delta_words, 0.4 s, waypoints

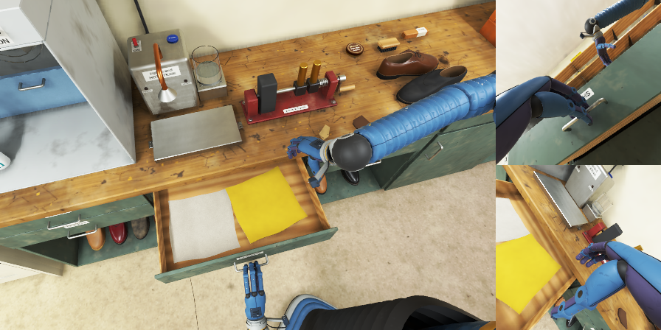R 158 756 416, 0 100 0, -54 0 84, 107, tips 15 -19 141, 23 102 142, 6 102 142, -10 103 137. L -3 979 166, -13 16 98, 2 99 -16, 5, tips 15 -27 144, 25 -48 144, 6 -46 143, -11 -48 139. Camera 1717, -2 87 50, 100 2 0

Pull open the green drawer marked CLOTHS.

R right 3 down 42 near 15 tipnear 1 close 31t500517501i500482500m500483500r500483500 L right 3 up 3 near 15 tipnear 2 open 7t499503500i500492499m500491499r500492499
